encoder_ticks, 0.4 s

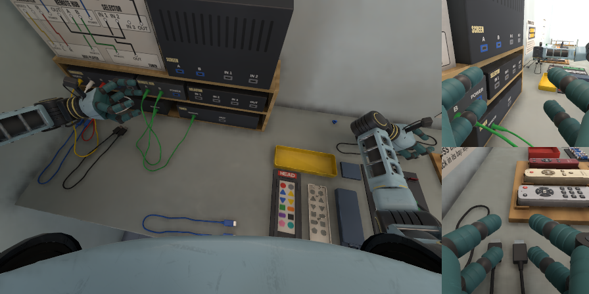R joints 12 32 1 75 140 89 0, 418 -650 861, -13 -94 -32, -99 13 0, 25, tips 19 -20 131, 19 20 131, -19 20 131, -19 -21 131. L joints 78 69 -109 80 -164 -76 -34, 485 242 1007, 15 -98 9, -99 -15 1, 59, tips 19 38 131, 19 -38 131, -19 -38 131, -19 38 131. Torso joints 692. Base. Head 0 60. Camera 119 0 1375, 49 0 -87, 0 -100 0
2186,2417,2057,2898,3644,3059,2049,25,19,-20,131,19,20,131,-19,20,131,-19,-21,131,2931,2833,804,2955,186,1185,1662,59,19,38,131,19,-38,131,-19,-38,131,-19,38,131,692,0,0,2048,2049,2734

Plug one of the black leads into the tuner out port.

2181,2414,2057,2894,3643,3054,2056,25,19,-21,131,19,20,131,-19,20,131,-19,-20,131,2930,2831,803,2954,186,1184,1661,60,19,37,131,19,-38,131,-19,-38,131,-19,37,131,692,0,0,2048,2048,2734
